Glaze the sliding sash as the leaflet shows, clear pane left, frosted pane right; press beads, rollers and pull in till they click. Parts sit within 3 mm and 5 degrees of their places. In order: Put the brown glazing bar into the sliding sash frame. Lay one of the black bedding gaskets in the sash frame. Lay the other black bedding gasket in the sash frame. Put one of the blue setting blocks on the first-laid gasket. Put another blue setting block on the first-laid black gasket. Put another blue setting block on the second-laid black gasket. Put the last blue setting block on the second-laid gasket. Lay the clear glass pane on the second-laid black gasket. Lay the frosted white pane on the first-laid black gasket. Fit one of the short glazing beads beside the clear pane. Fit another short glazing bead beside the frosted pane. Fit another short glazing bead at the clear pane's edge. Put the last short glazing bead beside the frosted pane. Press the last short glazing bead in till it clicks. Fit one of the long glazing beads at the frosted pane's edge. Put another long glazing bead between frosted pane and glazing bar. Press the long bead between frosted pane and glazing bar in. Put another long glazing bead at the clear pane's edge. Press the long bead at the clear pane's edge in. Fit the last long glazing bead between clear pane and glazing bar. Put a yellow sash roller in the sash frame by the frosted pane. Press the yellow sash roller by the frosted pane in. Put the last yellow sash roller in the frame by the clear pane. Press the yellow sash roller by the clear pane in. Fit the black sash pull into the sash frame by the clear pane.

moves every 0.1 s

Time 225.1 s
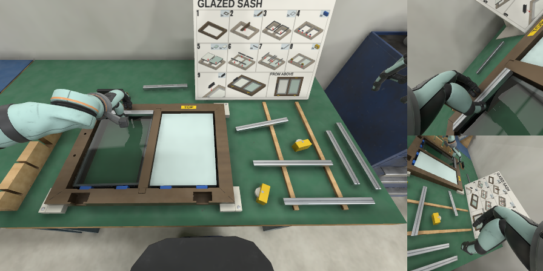C556 R599558315501600501428500569025t513513604i513565606m505537562e633542236 L440598339498597526497526403021t512477604i518444605m503443605e376553265

L499488501i500501500m500499500
L499490507t500501500i499500500
L499497508i500499500m500501500
L499503506
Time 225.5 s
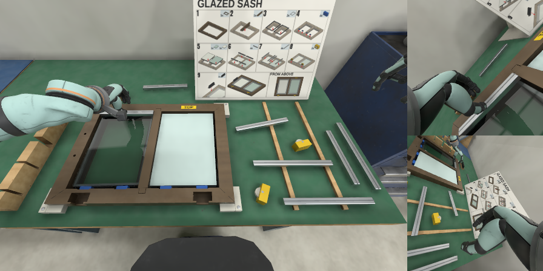C556 R599558315501600501428500569025t513513604i513565606m505537562e633542236 L439594342498597526497526403023t512478604i517443605m503441606e376551266

L499505504
L499506502
L499507502
L499506502
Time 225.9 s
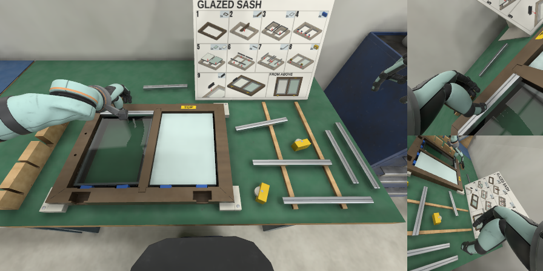C556 R599558315501600501428500569025t513513604i513565606m505537562e633542237 L439595343498597526497526403024t512479604i518442605m503442605e376552268

L498501502
L498495501t501499501
L498491500t501499501
L499488497t501499500
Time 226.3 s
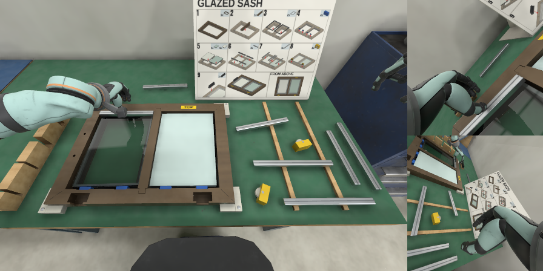C556 R599558315501600501428500569025t513513604i513565606m505537562e633542235 L439593343498597525497525403024t513479605i518442605m503442605e377551266

hold
L500496497t500500499
hold
hold
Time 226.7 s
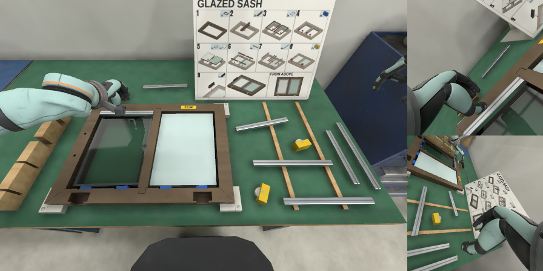C556 R599558315501600501428500569025t513513604i513565606m505537562e633542236 L439591343498597526497526403024t513479604i518442605m503442605e376550267

hold
hold
L504498506499500500500t500503501i500497501m500498500
L510498516497499500500
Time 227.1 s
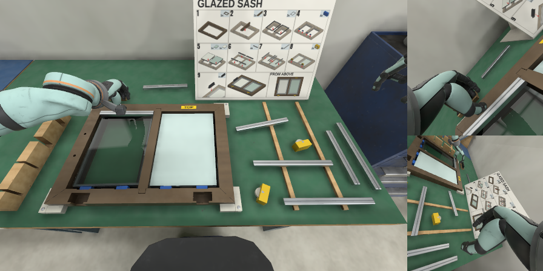C556 R599558315501600501428500569025t513513604i513565606m505537562e633542236 L440591344498597525497525403025t513479604i518442605m503442605e377551268

L517498527495498499500i500498500m500498500
L523499536493497499500t500501500
L526500540493497500500e538503539
L528499540493497499500
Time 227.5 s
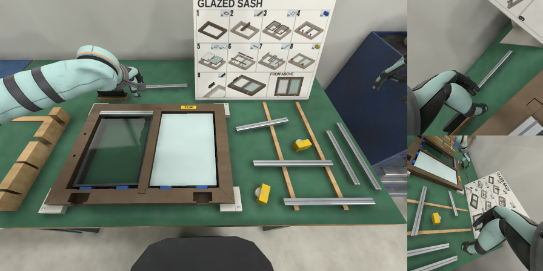C556 R599558315501600501428500569025t513513604i513565606m505537562e633542235 L449592359498599515501515401029t513482605i518440605m503440605e390553282

L529498538493497499500
L528498535494497499500
L523504530495498499500
L517510523496498500500
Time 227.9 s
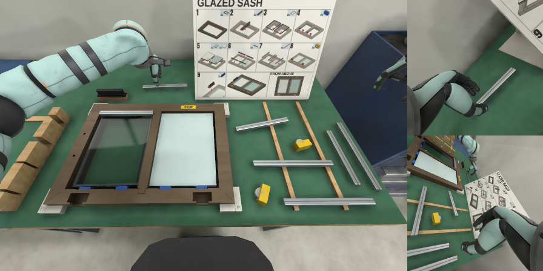C556 R599558314501600501428500569025t513513604i513565606m505537562e633542235 L461593374499600503505503400029t513482605i518440605m503440605e410553295

L508512514
L502511505
L499506501
hold
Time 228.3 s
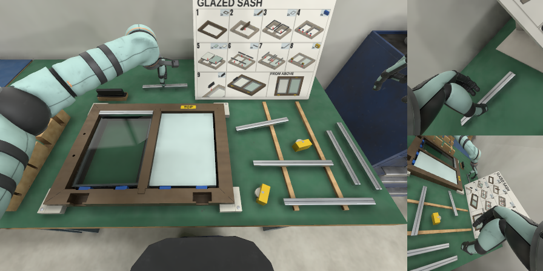C556 R599558314501600501428500569025t513513604i513565606m505537562e633542235 L464597378499600502506502400029t513482605i518440605m503440605e416555297

hold
hold
L500505498
L501511498500500501500
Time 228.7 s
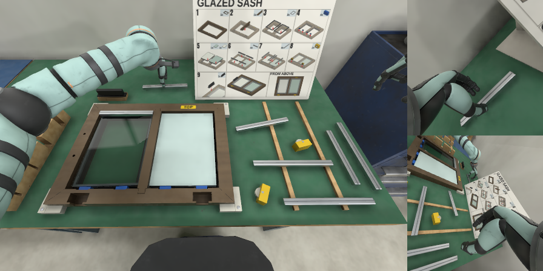C556 R599558314501600501428500569025t513513604i513565606m505537562e633542235 L464599378499600502506502400029t513482605i518440605m503440605e416556297

L501512499
L501510499t500496500i500503500m500503500
L499505499t500491500i500508500m500509500
L498501499500500499500i500508500m500507500
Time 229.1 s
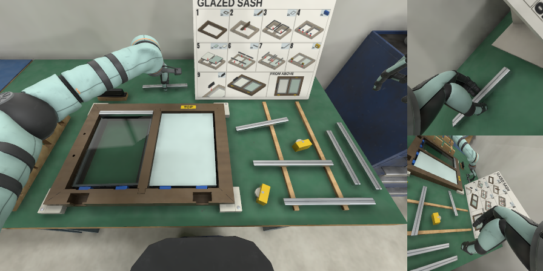C556 R599558314501600501428500569025t513513604i513565606m505537562e633542235 L465603378498600502506502400023t513479605i518443605m503443606e417558297

L498499499500500498500t500494499i500503499m500502499
L499498499t501489497i499506498m500504498
Lt501484495i499509497m500506498
L499496499t501486495i499510497
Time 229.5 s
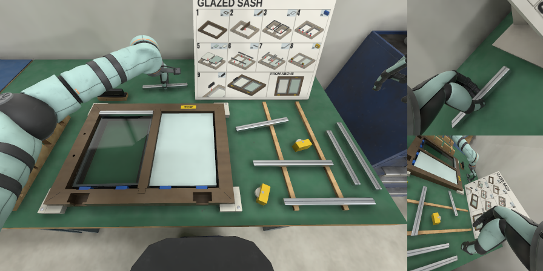C556 R599558314501600501428500569025t513513604i513565606m505537562e633542235 L465604379500600502506502400012t513472604i518447605m503447605e417559297

L499487498500501500500t501488496
L498476495
L496465487500502500500
L493461478500502500500m501504498
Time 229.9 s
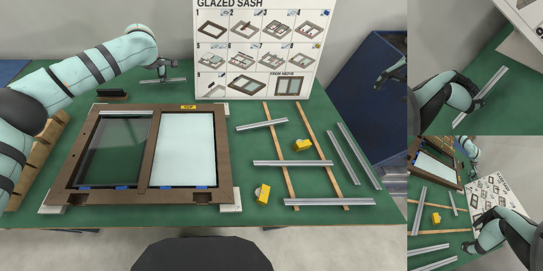C556 R599558314501600501428500569025t513513604i513565606m505537562e633542235 L464594376499600502504502400011t513472604i517448605m503448605e413554296

L487472467500502500500e470484488
L483486458
L492495452501501500500
L506498451503501500500
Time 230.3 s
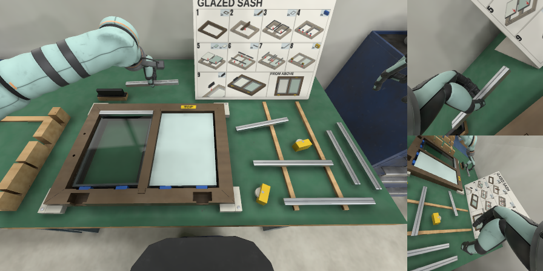C556 R599558314501600501428500569025t513513604i513565606m505537562e633542235 L459587362499600504502504400011t513472604i517448605m504448605e399549289

L524498459505501500500
L539497467507501500500
L547498472508501500500
L548501475508501500500
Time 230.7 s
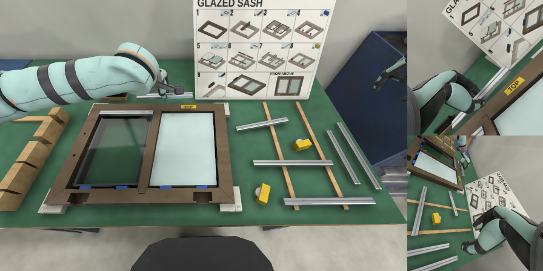C556 R599558315501600501428500569025t513513604i513565606m505537562e633542235 L474586344500599516501516401011t513472604i517448605m504448605e402549291

L541506480507500500500
L531509485505500500500
L518513490503501500500
L507513494
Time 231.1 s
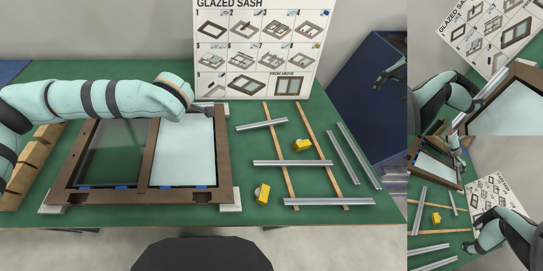C556 R599558314501600501428500569025t513513604i513565606m505537562e633542235 L488591338499597524500524403011t513472604i517448605m504448605e413554296

L501508497
hold
Lt500488496
hold
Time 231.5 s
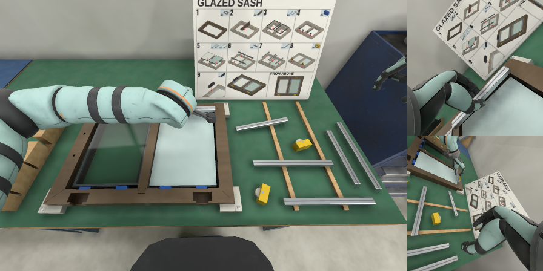C556 R599558314501600501428500569025t513513604i513565606m505537562e633542235 L489593337499597524500524403011t513472604i517448605m504448605e413555296

L499499499
L498503499501500500500
L498507500502501500500
L499508500502501499500
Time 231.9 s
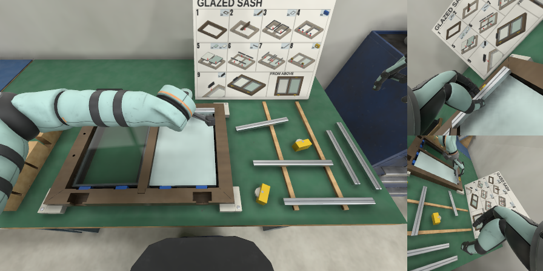C556 R599558314501600501428500569025t513513604i513565606m505537562e633542235 L489596338500597525499525403011t513472604i517448605m504448605e413557296

L499507499
L497504499
L496500499
L497500499500500502500
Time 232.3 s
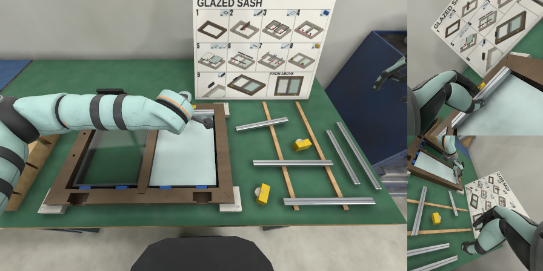C556 R599558315501600501428500569025t513513604i513565606m505537562e633542235 L488597338500597526499526403011t513472604i517448605m504448605e412558295

L499500500500500503500t500491497i500506498
L499500500500500502500t500497499i500502499m500501499
L498501500t500501500i500499500m500499500
Lt500501500i500499500m500498500
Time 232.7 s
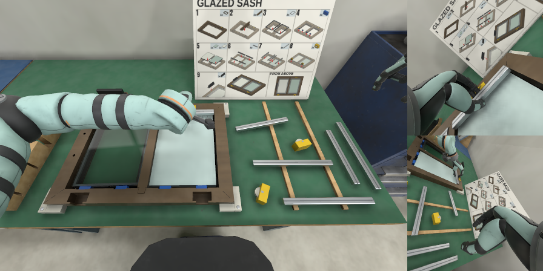C556 R599558315501600501428500569025t513513604i513565606m505537562e633542236 L488598338498597526498526403013t513473604i517447605m504447605e413558296

Lt500502500i500498500m500498500
L499501503t500502500i500497500m500497500
L499500505t500503500i500496500m500496500
L498496501
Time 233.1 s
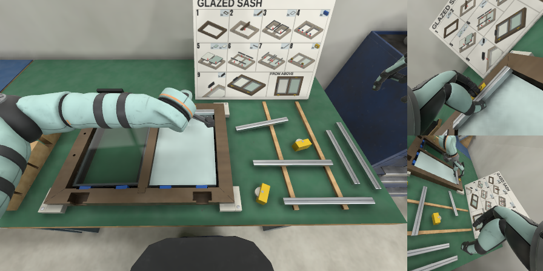C556 R599558315501600501428500569025t513513604i513565606m505537562e633542236 L488597339498597526498526403020t513476604i517444604m504443604e413558296

L498491498t499502500i500499500m500499500
L499488502i500501500
L499489507t500502500
L498496508t500501500i500500501
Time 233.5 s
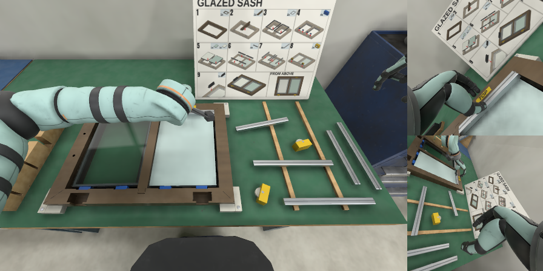C556 R599558314501600501428500569025t513513604i513565606m505537562e633542235 L488594341497597526498526403022t513478604i517444605m504443604e413556296

L498502505e501499500
L499505503t500501500
L499507503
L499508502
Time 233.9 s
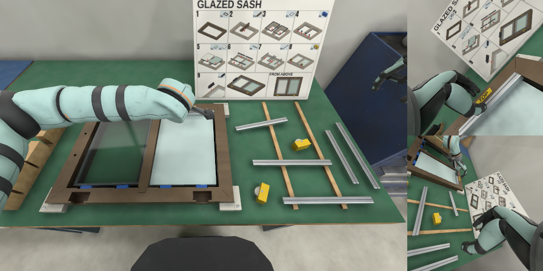C556 R599558315501600501428500569025t513513604i513565606m505537562e633542237 L488595343498597526498526403023t512479604i517443605m504443604e413556297

L498507502
L498501502t501499501
L497495502
L497490500
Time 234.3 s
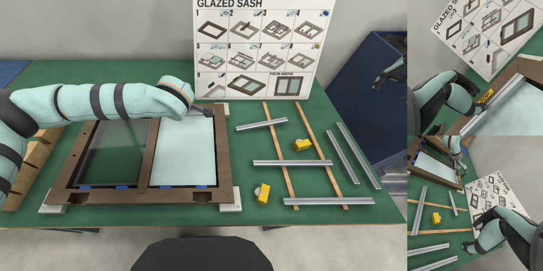C556 R599558315501600501428500569025t513513604i513565606m505537562e633542235 L488594343497597525498525403023t513479605i517443605m504443604e413555296

L499488497i500499500m500499501
L500491496t500501500
L499495498t500501500
hold
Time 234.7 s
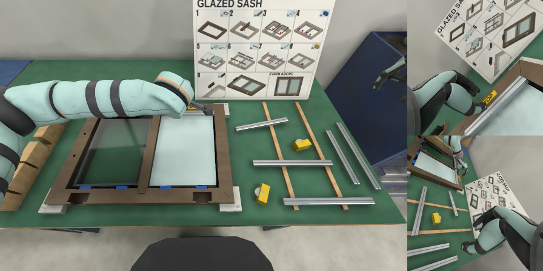C556 R599558315501600501428500569025t513513604i513565606m505537562e633542236 L487591343497597526498526403024t513479605i517442605m504442605e413554296

hold
hold
hold
B497498500
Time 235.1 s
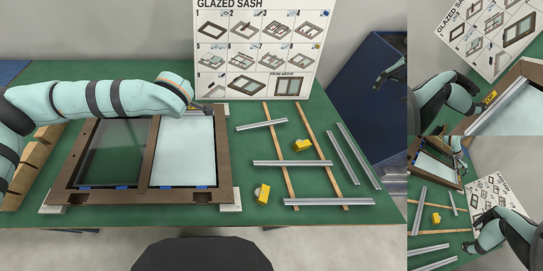C556 R599558315501600501428500569025t513513604i513565606m505537562e633542235 L488591343498597526498526403024t513479605i517442605m504442605e413554296

B489492499
B477484498
B466476497
B458471497
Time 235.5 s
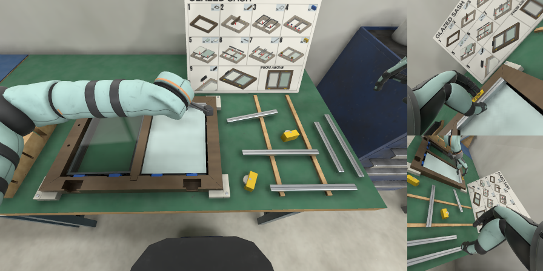C556 R599557314501600501428500569025t513513604i513565606m505537562e632542236 L488591342498597526498526403024t513479605i517442605m504442605e412553297

B454468497
B453467496
B456469496
B462474497
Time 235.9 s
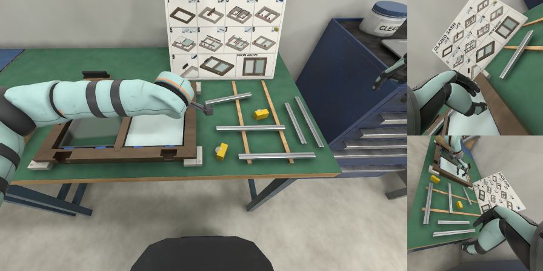C556 R599558315501600501428500569025t513513604i513565606m505537562e631542239 L487591343497597526498526403024t513479605i517442605m504442605e410554299

B471480498
B482488499
hold
hold
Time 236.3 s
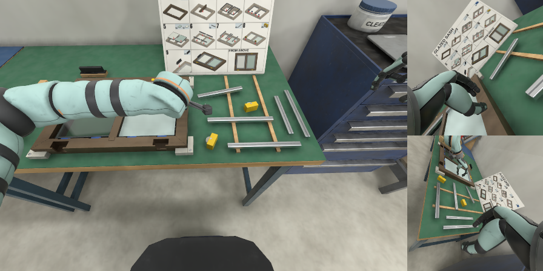C556 R598558315501600501428500569025t513513604i513565606m505537562e632542237 L487591344497596526498526403024t513479605i517442605m504442605e411554298

hold
hold
hold
hold
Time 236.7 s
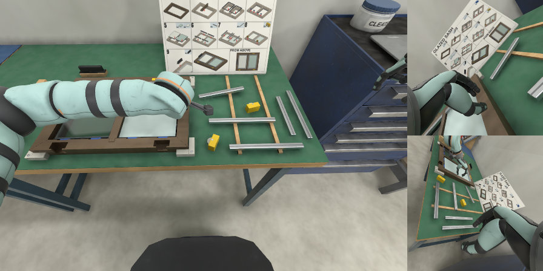C556 R599558315501600501428500569025t513513604i513565606m505537562e633542235 L488591343497597526498526403024t513479605i517442605m504442605e413554296

hold
hold
hold
hold
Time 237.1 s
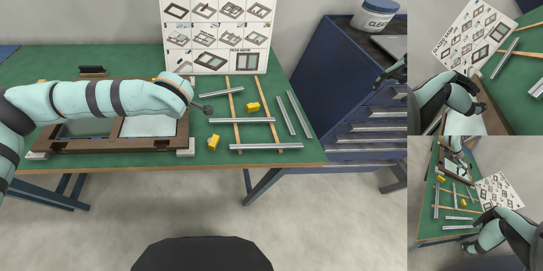C556 R599558315501600501428500569025t513513604i513565606m505537562e633542235 L487591343498597526498526403024t513479605i517442605m504442605e413554296

L506498504497498498500t500503500i500497500m500497500
L514499511494495497500
L520500518492492496500m500498500
L524500522490491495500
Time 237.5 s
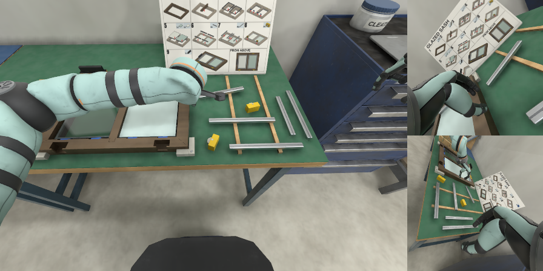C556 R599558315501600501428500569025t513513604i513565606m505537562e633542235 L495592349500599515508515402030t513482605i517439606m504439605e420554299

L528499524490491495500
L531499524491492495500
L533498525494495496500
L533497525498497497500
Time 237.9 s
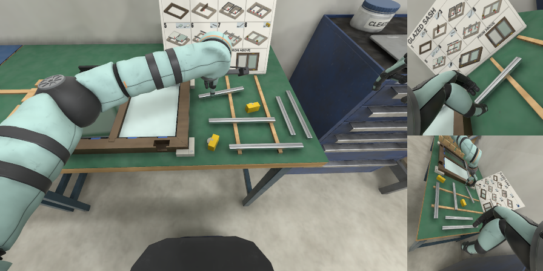C556 R599558315501600501428500569025t513513604i513565606m505537562e633542235 L507592359505600503518502402030t513482605i517439606m504439605e440553301

L529501522
L523506518
L514508511
L505509505501500500500
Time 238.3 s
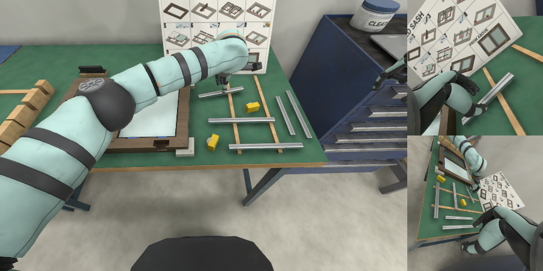C556 R599558315501600501428500569025t513513604i513565606m505537562e632542235 L518595367506600502519501402030t513482605i517439606m504439605e456553299

L500505501
L499501499
hold
hold
hold
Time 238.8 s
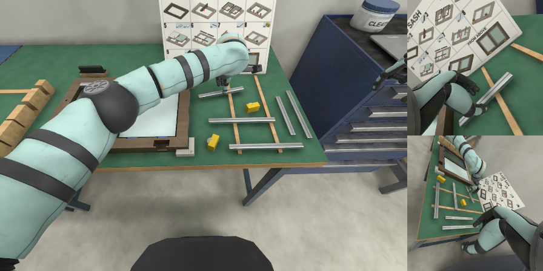C556 R599558315501600501428500569025t513513604i513565606m505537562e633542235 L518597368505600503519502402030t513482605i517439606m504439605e458554299

hold
hold
L498498498
hold
hold
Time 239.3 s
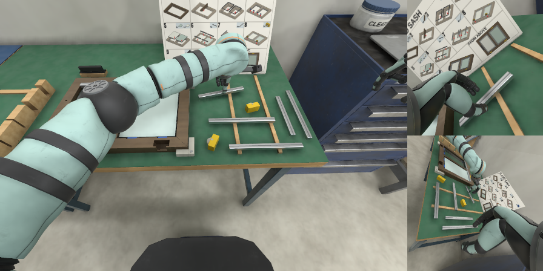C556 R599558315501600501428500569025t513513604i513565606m505537562e633542235 L518597368506600503519502402030t513482605i517439606m504439605e458554299

L498504499499500500500
L498509499499499501500
L499510499499499501500
L499509499498499501500t500496500i500503500m500503500
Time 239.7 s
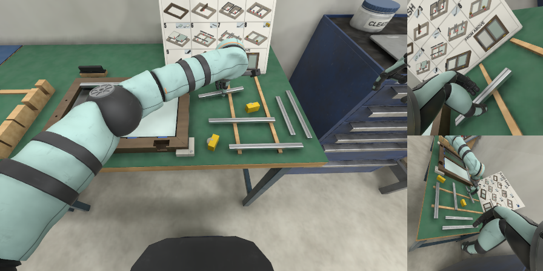C556 R599558315501600501428500569025t513513604i513565606m505537562e633542235 L518601368504600501520500402030t513482605i517439606m504439605e459555298

L499505499499500499500t500491500i500509500m500509500
Lm500508500
L498498498501500499500t500494499i500504499m500502499
L498498498t500499500i500503500m500502500
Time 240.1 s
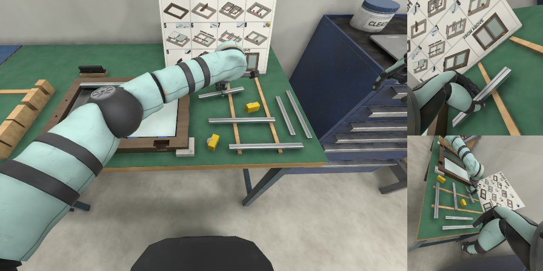C556 R599558315501600501428500569025t513513604i513565606m505537562e633542235 L518602368505600501520500402015t513474604i517447605m504446605e459556298

Lm500501500
L499496498t501494499i500505499m500503500
L499487498t501488496i500508497m500504498
L497475497500501499500t502485495i500509497m500505498
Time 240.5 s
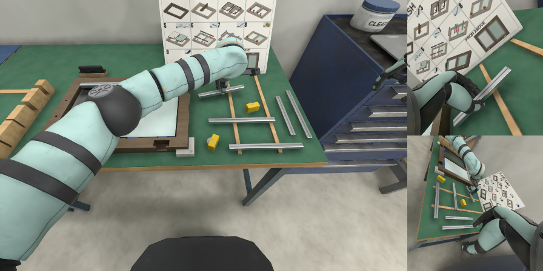C556 R599558314501600501428500569025t513513604i513565606m505537562e633542235 L518599368506600501520500402012t513473604i517449605m504448605e459555298

L492465494500504499500i500509497e485483505
L485461491500507500500i500510497m500505498
L470471485500507500500t501487496
L456485479499506500500
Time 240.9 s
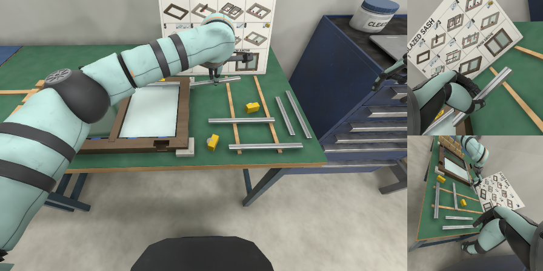C556 R599558315501600501428500569025t513513604i513565606m505537562e632542235 L508586363506600501511501401011t513472604i518449605m503448605e445550301

L449493476499504500500
L449496476499503500500
L451499475499503500500
L452501474499503500500
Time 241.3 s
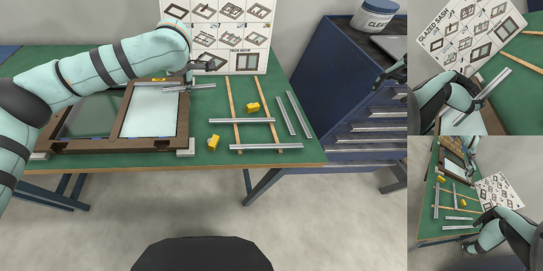C556 R599558315501600501428500569025t513513604i513565606m505537562e633542235 L487585353507600502506501400011t513473604i518449605m503448605e419551298

L452501474498503501500
L452500474498502501500
L451499476498502501500
L450499477496502501500
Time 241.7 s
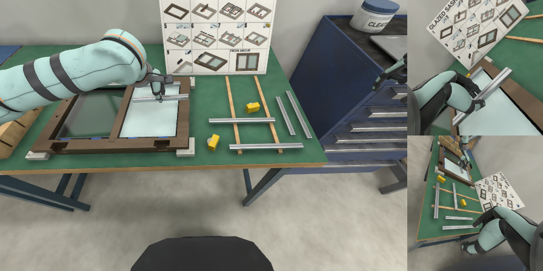C556 R599558315501600501428500569025t513513604i513565606m505537562e633542235 L466585342506600500502500400011t513473604i518449605m503448605e398551288

L449498477495501501500
L449497476495500501500
L450497475494500501500
L450497475493500502500
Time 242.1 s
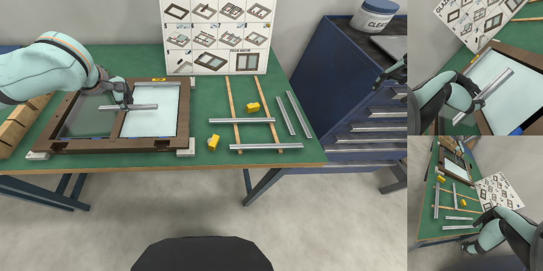C556 R599558315501600501428500569025t513513604i513565606m505537562e633542235 L444585332504600492502492400011t513473604i518449605m503448605e381547273

L450498476493500502500
L450500477494501502500
L451503478494501502500
L455507479494500501500
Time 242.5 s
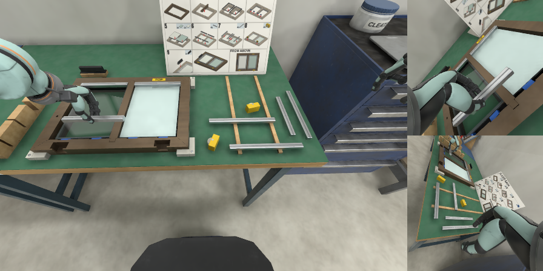C556 R599558315501600501428500569025t513513604i513565606m505537562e633542236 L422586323501599484501484401011t513473604i518449605m503448605e370539254

L463512481495499501500
L471516485496500501500
L483516491498500501500
L492514495499500501500
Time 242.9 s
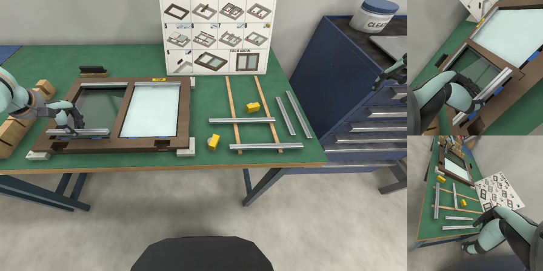C556 R599558315501600501428500569025t513513604i513565606m505537562e633542236 L412593317500598479502479402011t513473604i518449605m503448605e368535244

L497508497
hold
hold
hold
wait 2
